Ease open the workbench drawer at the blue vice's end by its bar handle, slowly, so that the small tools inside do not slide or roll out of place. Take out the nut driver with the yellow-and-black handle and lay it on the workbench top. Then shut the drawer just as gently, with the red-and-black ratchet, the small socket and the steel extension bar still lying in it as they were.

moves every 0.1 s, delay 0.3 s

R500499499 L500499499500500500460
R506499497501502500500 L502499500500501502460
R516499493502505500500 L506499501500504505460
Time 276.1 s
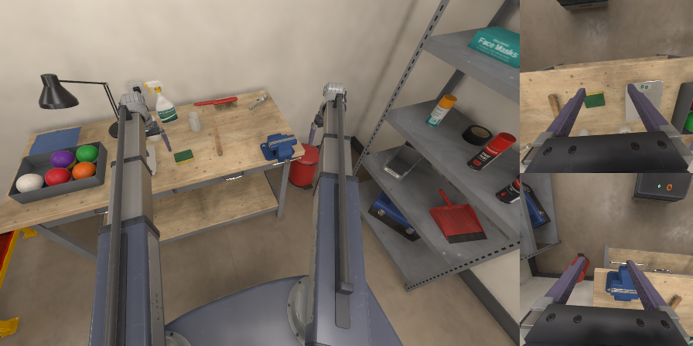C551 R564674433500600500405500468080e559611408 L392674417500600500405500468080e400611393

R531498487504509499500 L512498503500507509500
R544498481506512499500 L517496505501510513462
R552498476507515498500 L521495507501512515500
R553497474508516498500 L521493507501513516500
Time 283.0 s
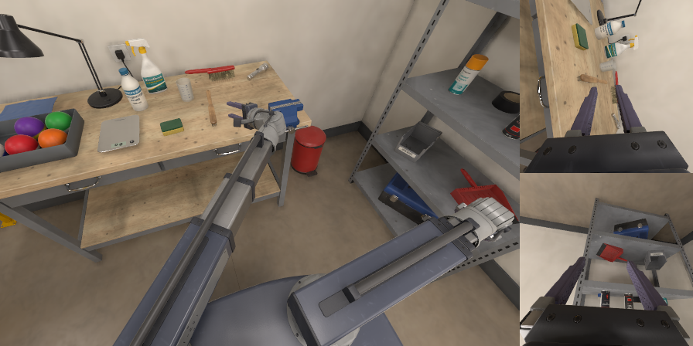C551 R662660329557578526458500591080e603610302 L469630433435529570494406533034e501610366

R499527500e501525500 L499527500e500525500
R499528500e502525500 L499528500e500525500
R499527500e501525500 L498527500e500525500
R499528500e501525500 L498527500e500525500
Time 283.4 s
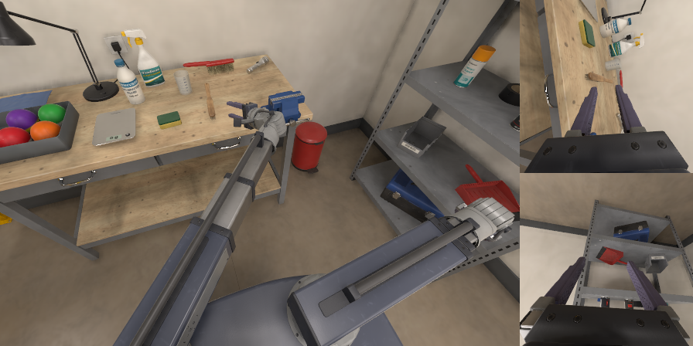C551 R662660329557578526458500591080e603611302 L469630433435529570494406533034e501611366

R499526500e500525500 L499526500e500525500
R499526500e500525500 L499526499e500525500
R499527500e501525500 L499526499e500525500
R499528500e501525500 L499527500e500525500
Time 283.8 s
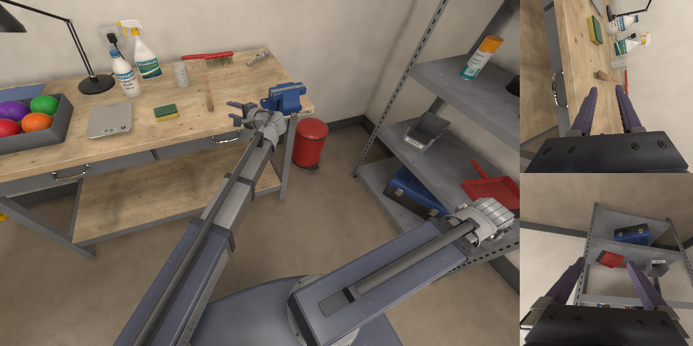C551 R662660329557578526458500591080e603610302 L469630433435529570494406533034e501610366

R499527500e501525500 L499527500e500525501
R499528500e501525500 L499528500e500525501
R499527500e500525500 L499526500e500525500
R499525500e500525499 L499524500e500525500
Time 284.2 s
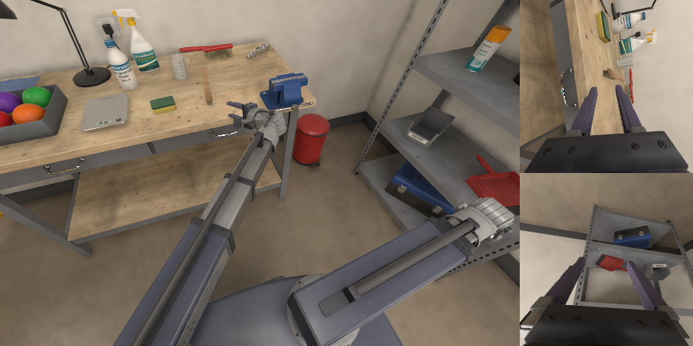C551 R662660329557578526458500591080e603610302 L469630433435529570494406533034e501610366

R499521500e497525498 L499521500e501525500
R499518499e497522498 L499518500e501522499
R499513499e499516499 L499514500e500516500
R499508500e500509500 L499508500e500509500
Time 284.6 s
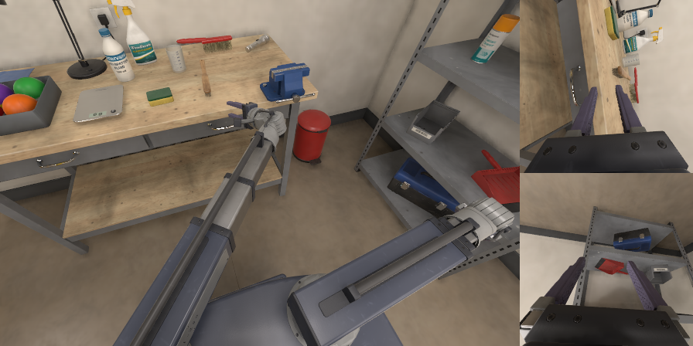C551 R662660329558577527458500591080e603611302 L469629433434528570495406533034e501611366

R499504500e500505500 L499505499e500505500
hold
L499500500
hold
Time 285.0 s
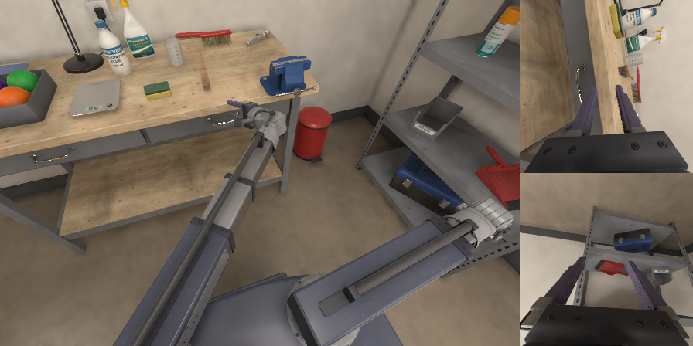C551 R662659329558577527458500591080e602611302 L469629433434528570495406532034e501611366

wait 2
R499500500 L499501500
R499505500e500507500 L499506500e500507500
R499514500e500515500 L499515500e500515500
R499523500e502522501 L499524499e500522500
R499529500e503525501 L499530500e499525500
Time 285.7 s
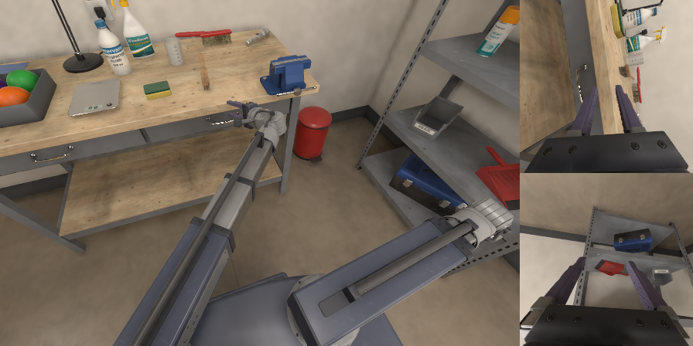C551 R662659329558577527458500591080e602612302 L469629433434528570495406532034e501612366

R499530500e504525501 L499530500e499525501
R499529500e503525501 L499529500e500525501
R500526500e501525500 L499525500e500525500
R500520500e497524499 L499520500e501524499
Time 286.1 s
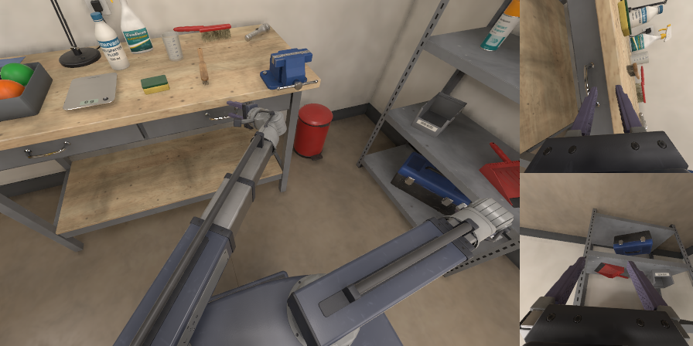C551 R662660329558577526458500591080e603612302 L469629433434529570494406533034e501612366

R499511500
hold
hold
L499499499
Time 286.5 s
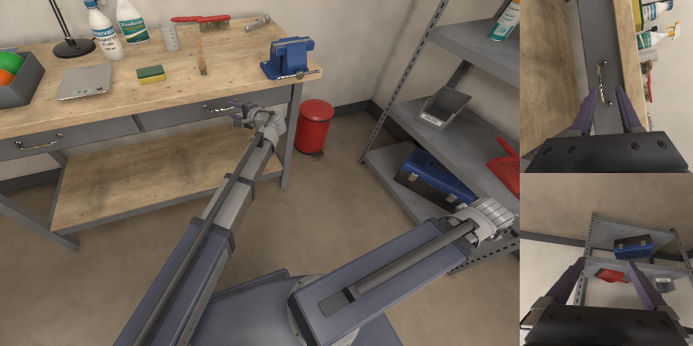C551 R662659329558577527458500591080e603611302 L469629433434528570495406532034e501611366

hold
hold
L494503506499500499500
L489507513498501498500
L484511519496501496500
